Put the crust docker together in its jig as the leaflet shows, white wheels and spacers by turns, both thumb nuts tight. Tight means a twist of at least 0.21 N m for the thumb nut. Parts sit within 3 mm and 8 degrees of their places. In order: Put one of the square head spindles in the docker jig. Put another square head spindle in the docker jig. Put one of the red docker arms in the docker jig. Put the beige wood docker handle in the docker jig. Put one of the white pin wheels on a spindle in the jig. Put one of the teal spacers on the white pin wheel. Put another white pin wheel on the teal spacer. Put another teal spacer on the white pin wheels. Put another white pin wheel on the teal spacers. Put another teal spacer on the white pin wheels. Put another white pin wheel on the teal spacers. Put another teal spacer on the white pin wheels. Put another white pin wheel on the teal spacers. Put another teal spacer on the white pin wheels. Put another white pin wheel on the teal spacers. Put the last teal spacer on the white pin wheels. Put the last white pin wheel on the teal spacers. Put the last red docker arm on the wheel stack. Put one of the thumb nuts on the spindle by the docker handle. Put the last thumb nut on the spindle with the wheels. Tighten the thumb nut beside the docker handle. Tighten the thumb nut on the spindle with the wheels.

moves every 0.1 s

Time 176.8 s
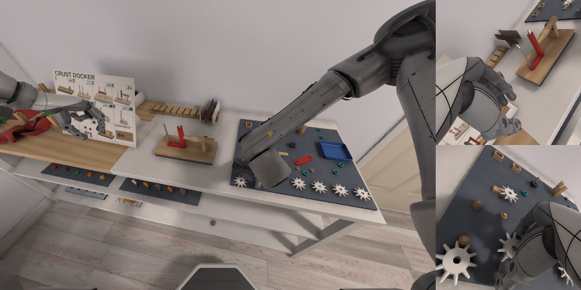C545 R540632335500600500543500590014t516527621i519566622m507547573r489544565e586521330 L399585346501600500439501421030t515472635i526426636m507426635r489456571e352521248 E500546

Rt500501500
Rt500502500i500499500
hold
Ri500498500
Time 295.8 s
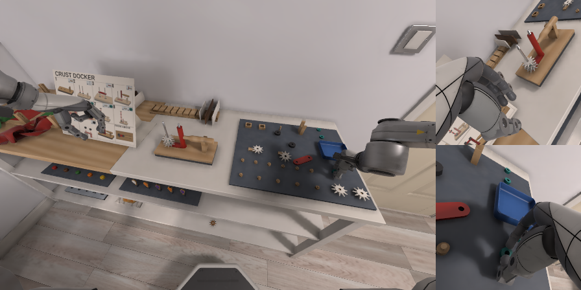C545 R616632343500600501550500587004t517537622i519565623m507549568r489546560e648524270 L398585346500600500439500421030t515472635i526426636m507426635r489456571e352521248 E500546

R500497500t500506498
R500496499t500506498
R500495499t500506498
R501495499t500506498
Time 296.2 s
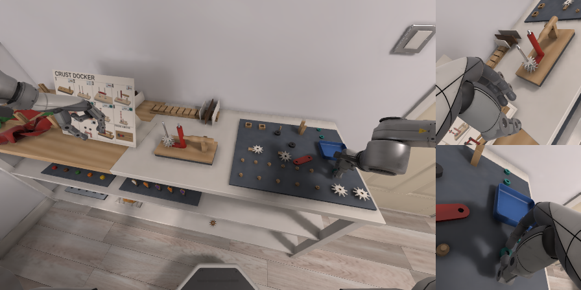C545 R616631343500600500550500587004t517537623i519565623m507549568r489546560e648524270 L398585346500600500439500421030t515472635i526426636m507426635r489456571e352521248 E500546

R501495499t500506498
R500495499t500506498
R500495499t500506498
Rt500506498
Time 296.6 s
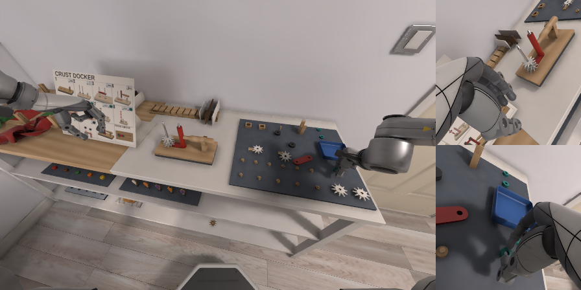C545 R616629343500600500550500587004t517537623i519565623m507549568r489546560e648524268 L398585346500600500439500421030t515472635i526426636m507426635r489456571e352521248 E500546

Rt500506498
Rt500506498
Rt500506498
R500498499t500506498
R499495499t500506498
R497490500t500506498
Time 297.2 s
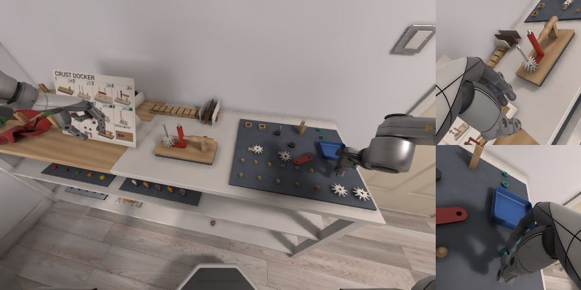C545 R616628343500600500550500587004t517537623i519565623m507549568r489546560e648524267 L398585346500600500439500421030t515472635i526426636m507426635r489456571e352521248 E500546

R496484500t500506497
R495478500t500506497
R494473500t500506498
R491467501t500506498
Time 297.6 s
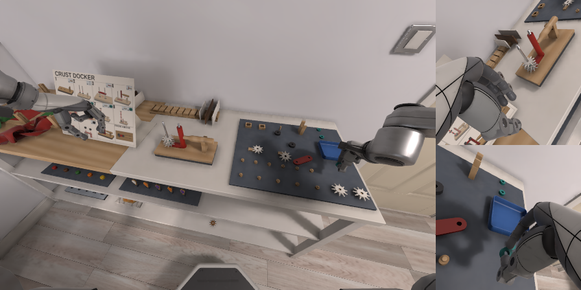C545 R614619343500600501550499587004t517537622i519565623m507549568r489546560e649522264 L398585346500600500439500421030t515472635i526426636m507426635r489456571e352521248 E500546

R488462502t500506498
R484458503t500506498
R478457504t500506498
R471460505t500506498e491485514
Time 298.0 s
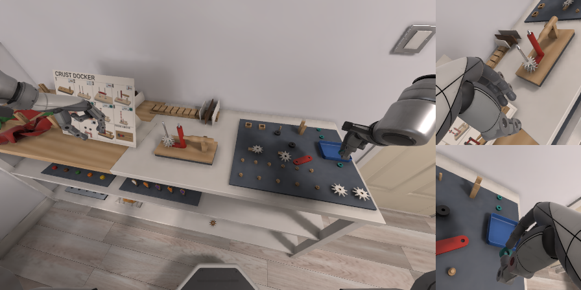C545 R607603345500600501550499587004t517537622i519565623m507549568r489546560e648519261 L398585346500600500439500421030t515472635i526426636m507426635r489456571e352521249 E500546

R464464506t500506498
R458470508499499500500t500506498
R454479509497497501500t500506498
R452487510497496502500t500506498
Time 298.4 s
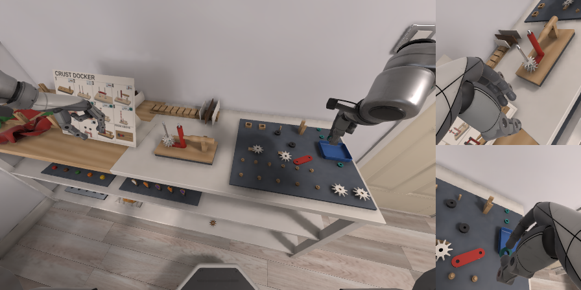C545 R590590348500600499549501587004t517537622i519565623m507549568r489546560e642512272 L398584346500600500439500421030t515472635i526426636m507426635r489456571e352520249 E500546

R450493510497496502500t499506497e472482544
R450497510498497502500t499506497
R450499510498497501500t499506498
R450500510498497501500t499506498
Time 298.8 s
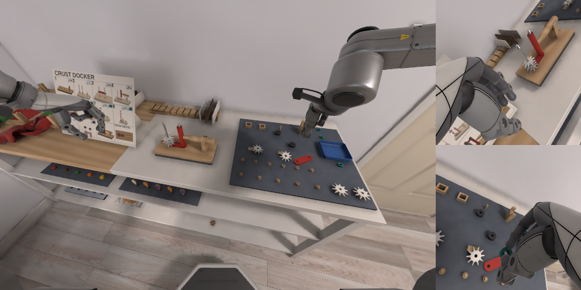C545 R569588352498600495544505589004t517537622i519565623m507549568r489546560e630505290 L398584346500600500439500421030t515472635i526426636m507426635r489456571e352520248 E500546

R449500510498497502500t499506498e463490540
R450499510499497502500t499506498
R450498510499497502500t499506498
R450499509499497502500t499506498
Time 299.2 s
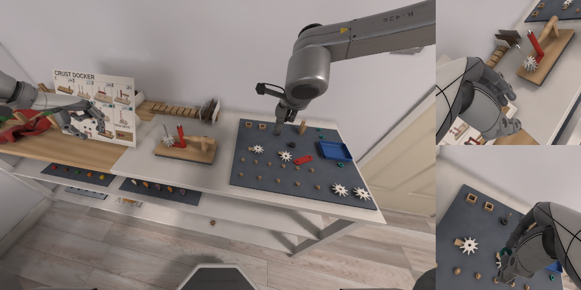C545 R550588356497600493541508591004t517537622i519565623m507549568r489546560e614501306 L398584346500600500439500421030t515472635i526426636m507426635r489456571e352521248 E500546

R451500510499497502500t499506498
R451500510498497502500t499506498e458499527
R450500510498497502500t499506498
R450500510499497501500t499506498
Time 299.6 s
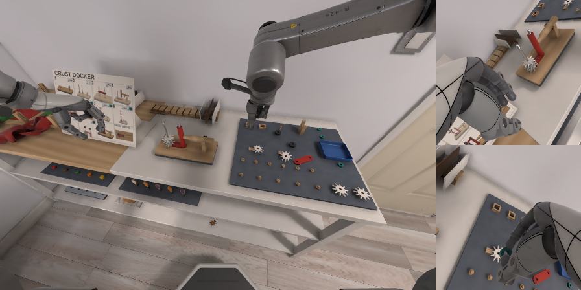C545 R526588360496599489537512592004t517537622i519565623m507549568r489546560e596501317 L399584346500600500439500421030t515472635i526426636m507426635r489456571e352521248 E500546

R451500510499497502500t499506498
R452500510499497502500t499506498
R452499509499497502500t499506498
R451498509499497502500t499506497
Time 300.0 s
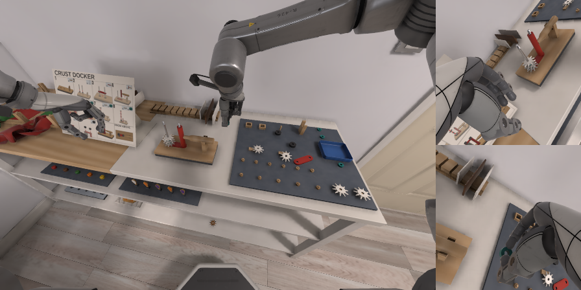C545 R505589364495599487533514593004t517537622i519565623m507549568r489546560e578504325 L399584346500600500439500421030t515472635i526426636m507426635r489456571e352521248 E500546

R450498509499497502500t499506497e456507512
R450499509499497502500t499506498
R451498510499497502500t499506498
R452498511499497502500t499506498
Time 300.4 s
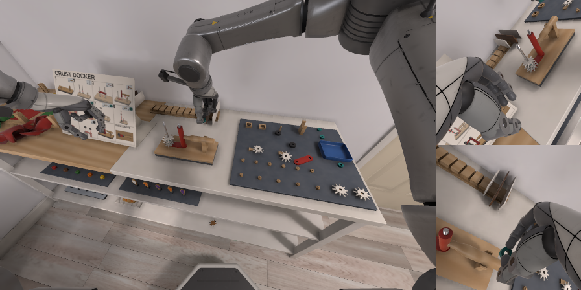C545 R484589368494598483528518594004t517537622i519565623m507549568r489546560e560507329 L399585346500600500439500421030t515472635i526426636m507426635r489456571e353521248 E500546

R452498511499497502500t499506498
R453498510500497502500t499506498
R455499509500497502500t499506498
R459499509500498502500t499506498
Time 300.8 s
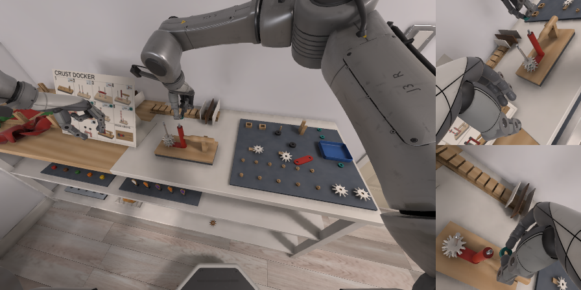C545 R463588372494598481524520595004t517537622i519565623m507549568r489546560e542514330 L399585346500600500439500421030t515472635i526426636m507426635r489456571e353520248 E500546

R463499508500498502500t499506498
R468500507500498502500t499506498
R473501506500498502500t499506498
R481504505t499506498
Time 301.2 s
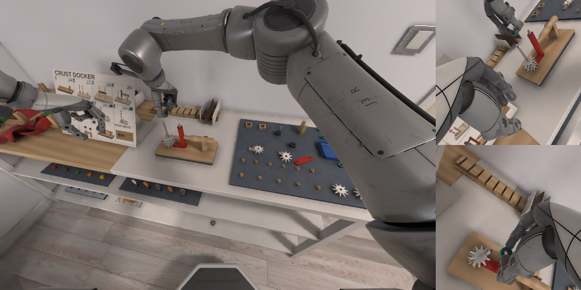C545 R448589375493597478521523595004t517537622i519565623m507549568r489546560e528520328 L399585346500600500439500421030t515472635i526426636m507426635r489456571e353520248 E500546

R489509503t499506498
R496511501t499506498
R500509500t499506498
R502504499t499506497
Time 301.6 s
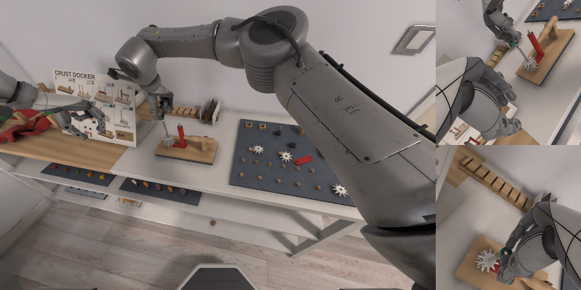C545 R445593376492597479520522595004t517537622i519565623m507549568r489546560e524524328 L399585346501600500439500421030t515472635i526426636m507426635r489456571e353520248 E500546

R502501499t499506497
R501499499500500500500t499506498
Rt499506498
Rt499506498
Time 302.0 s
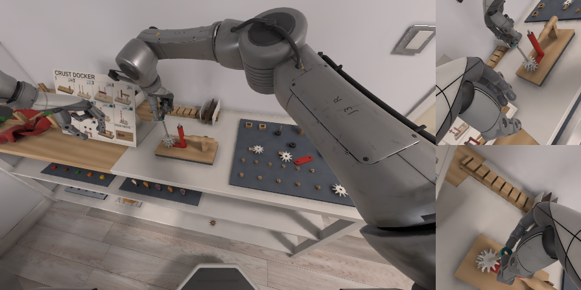C545 R445594376492597479520522595004t517537622i519565623m507549568r489546560e524524328 L399585346501600500439501421030t515472635i526426636m507426635r489456571e353520248 E500546

R502499499t499506498
Rt499506498
R502500499501500499500t499506498
R502502498t499506498
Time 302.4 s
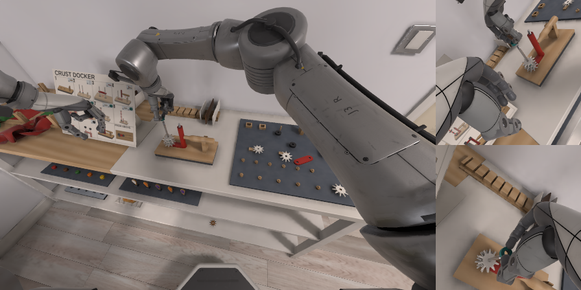C545 R445594376493598480520521596004t517537622i519565623m507549568r489546560e524524328 L399585346501600500439500421030t515472635i526426636m507426635r489456571e353520248 E500546

R502502498501500498500t499506498
R502502499501500498500t499506498
R502501499t499506498
R501501498501500499500t499506498
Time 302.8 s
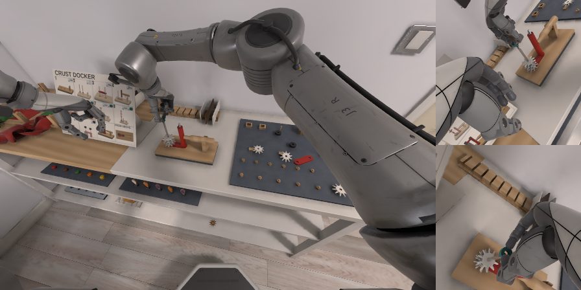C545 R446595376495598481521520596004t517537622i519565623m507549568r489546560e523524328 L399585346501600500439501421030t515472635i526426636m507426635r489456571e353520248 E500546

Rt499506498
Rt499506497
R501499499t499506497
Rt499506498i500496499
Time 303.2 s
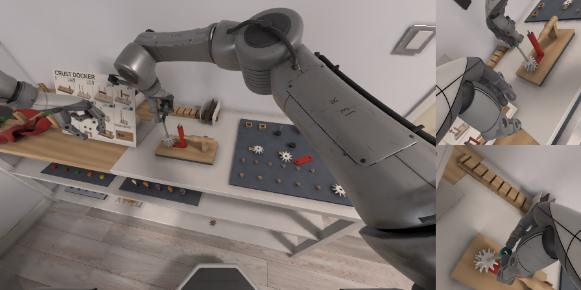C545 R445595376496598481521519596004t517537622i519565623m507549568r489546560e523524328 L399585346501600500439501421030t515472635i526426636m507426635r489456571e353520248 E500546

Rt499506498
Rt499506498
Rt499506498
R502499498t499506498
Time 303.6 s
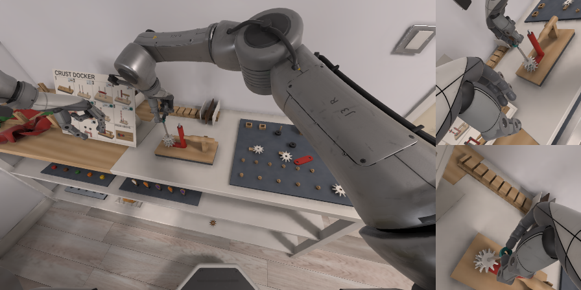C545 R445595376496598481521519596004t517537622i518565624m507549568r489546560e523524328 L399585346501600500439501421030t515472635i526426636m507426635r489456571e353520248 E500546

Rt499506498
Rt499505498i501495498
Rt499505497
Rt499505497
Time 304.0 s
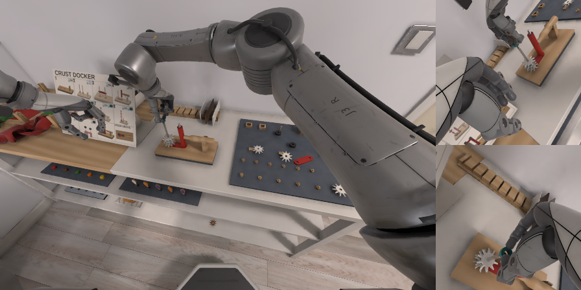C545 R446595376495598481521519596004t517537622i519565623m507549568r489546560e523524328 L399585346501600500439501421030t515472635i526426636m507426635r489456571e353520248 E500546

R502499499t499506497i501496498
Rt499506498
R502500499t499506498
Rt499506498
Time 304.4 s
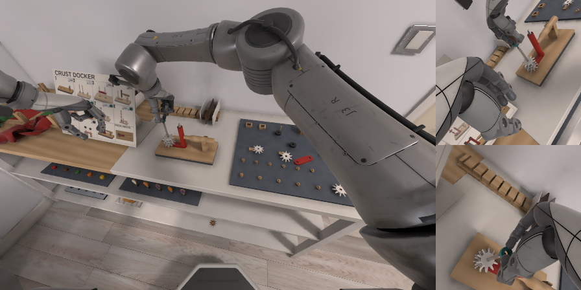C545 R446596376495598481521519596004t517537622i519565623m507549568r489546560e523524328 L399585346501600500439501421030t515472635i526426636m507426635r489456571e353520248 E500546

R501501499t498506498
R501501499t498506498
R501502499t498506498
R501502499t498506498i500496499
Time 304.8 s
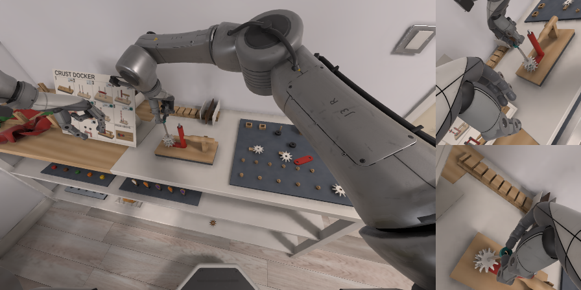C545 R446597376496598481521519596004t517537622i519565623m507549568r489546560e523525328 L399585346501600500439501421030t515472635i526426636m507426635r489456571e353520248 E500546

R501502499t498506498
R501502498t499506498
R501502498t499506498
Rt499506498
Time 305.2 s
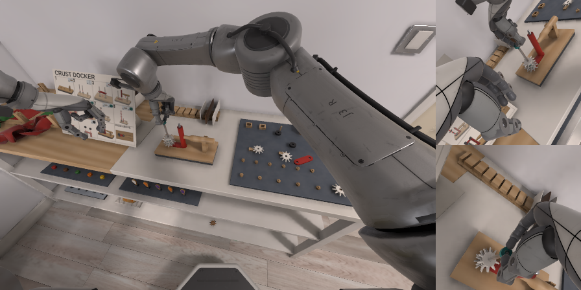C545 R446598376495598481521519596004t517537622i518565623m507549568r489546560e523525328 L399585346501600500439501421030t515472635i526426636m507426635r489456571e353520248 E500546

Rt499506498
Rt499506498
Rt499506498
Rt499506498
R502500499t498506497
R502501499t498506497
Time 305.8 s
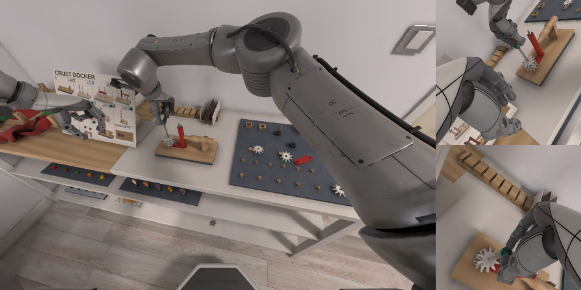C545 R446598376496598481521519596004t517537622i518565623m507549568r489546560e523525328 L399585346501600500439501421030t515472635i526426636m507426635r489456571e353520248 E500546

R502502499t498506497
R501502499t498506498
Rt498506498
R501501498t498506498
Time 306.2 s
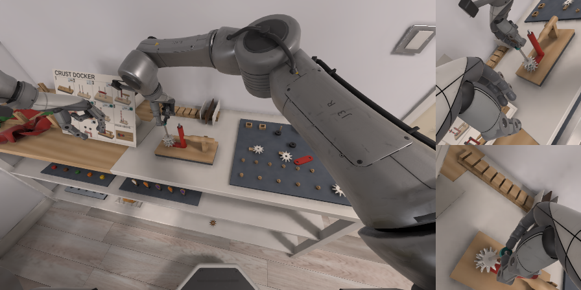C545 R446599376496598481521519596004t517537622i518565623m507549568r489546560e523526328 L399585346501600500439501421030t515472635i526426636m507426635r489456571e353520248 E500546

R501501498t498506498
Rt498506498
R501500499t498506498
Rt498506497
Rt498506497
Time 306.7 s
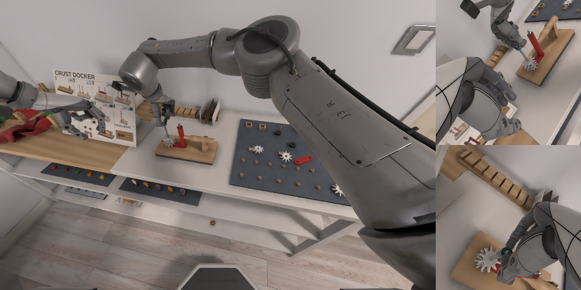C545 R446600376496598481521519596004t517537622i518565623m507549568r489546560e523526328 L399585346501600500439501421030t515472635i526426636m507426635r489456571e353520248 E500546

Rt498506497
Rt499504498i501497499
Rt499502500i500499500
Rt500500501i500501500
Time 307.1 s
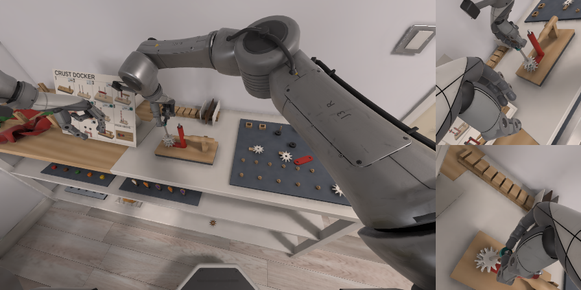C545 R446600376496598481521519596004t517537622i519565623m507549568r489546560e523526328 L399585346501600500439501421030t515472635i526426636m507426635r489456571e353520248 E500546

Rt500499500
Ri500501500
Rt500498499i500501500
Rt499497500i499503500
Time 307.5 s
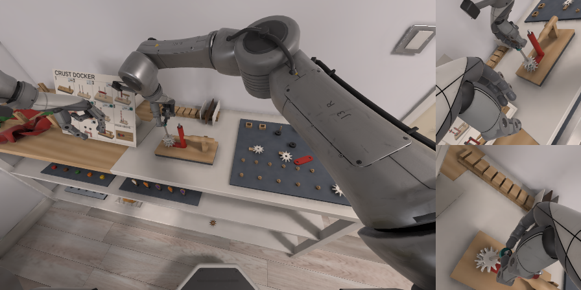C545 R446600376496598481521519596006t517536622i519566624m507549568r489546560e523526328 L399585346501600500439501421030t515472635i526426636m507426635r489456571e353520248 E500546

Rt499493500i499507500m500499504r500499503
Rt499490500i499510500m500498507r500498506
Rt498488500i499511500m500498508r500497507
Rt498490500i499509500m500499508r500498507
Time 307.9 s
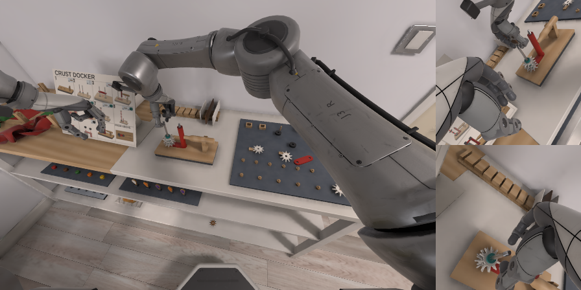C545 R446600376496598481521519596020t516526622i517576624m507547574r489544566e523526328 L399585346501600500439501421030t515472635i526426636m507426635r489456571e353520248 E500546

hold
Rm500500504r500500503
hold
hold
hold
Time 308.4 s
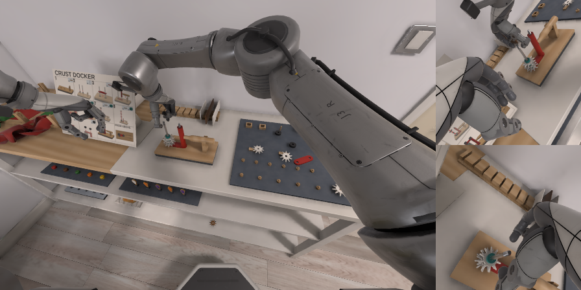C545 R446600376496598481521519596028t515520622i517582624m507547580r489543571e523526328 L399585346501600500439501421030t515472635i526426636m507426635r489456571e353520248 E500546

R502494498
R502488498
R501479499
R503472498
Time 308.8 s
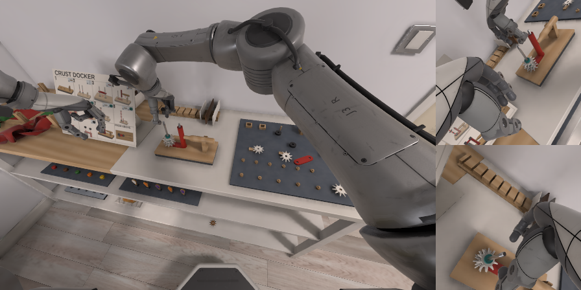C545 R446594376495598481521519596028t515520622i517582624m507547580r489543571e523524328 L399585346501600500439500421030t515472635i526426636m507426635r489456571e353520248 E500546

R513470494501500500500
R526473490
R540485486501500500500
R550497483501500500500
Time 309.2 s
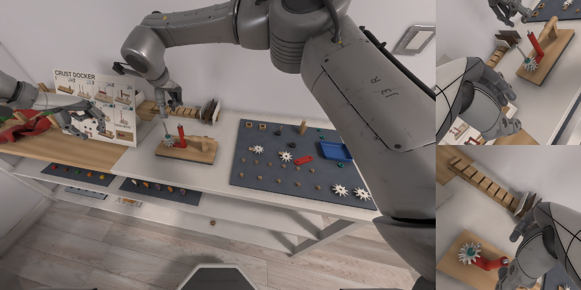C545 R458586372495599483521517596028t515520622i517582624m507547580r489543571e535514329 L399585346501600500439501421030t515472635i526426636m507426635r489456571e353520248 E500546

R554503482501499499500e548482502
R553504481501499499500
R552503481
R553503481501500499500
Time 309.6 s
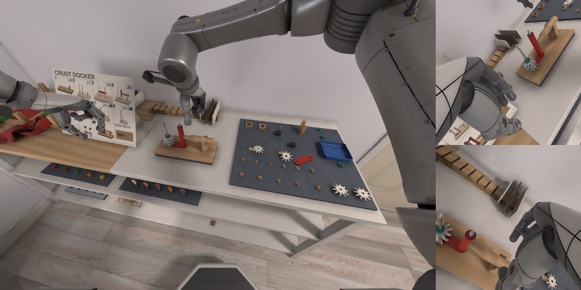C545 R479587365495599486520515597028t515520622i517582624m507547580r489543571e556506329 L399584346501600500439501421030t515472635i526426636m507426635r489456571e353521248 E500546

R554504482
R553504482501500498500
R553504481
R554504480501499499500e544493486
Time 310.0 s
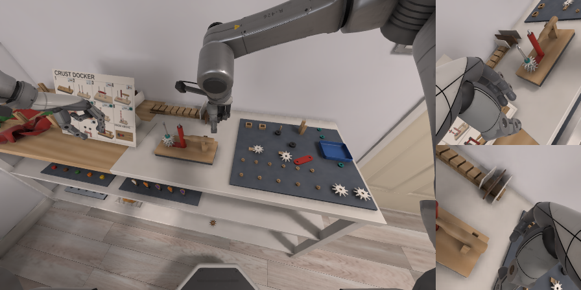C545 R501589358496599488520512597028t515520622i517582624m507547580r489543571e575502325 L399584346501600500439501421030t515472635i526426636m507426635r489456571e352521248 E500546

R554504480501499499500
R553503480
R552504480501500499500
R553505481501500499500
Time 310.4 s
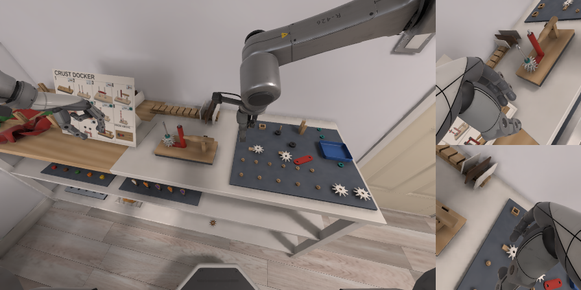C545 R522591351497600491519509598028t515520622i517582624m507547580r489543571e595500317 L399584346501600500439501421030t515472635i526426636m507426635r489456571e352521248 E500546

R553505481501500499500e544501475
R553505481501500499500
R553504481501500499500
R553504482501500498500
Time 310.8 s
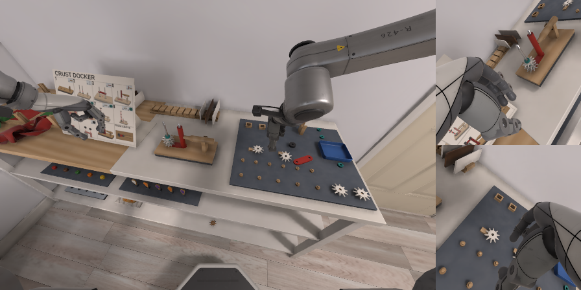C545 R544593344497600493519507598028t515520622i517582624m507547580r489543571e615502305 L399585346501600500439501421030t515472635i526426636m507426635r489456571e352521248 E500546

R553504482501500498500
R552504482501499499500e543511453
R551504481501499499500
R551503480502500499500
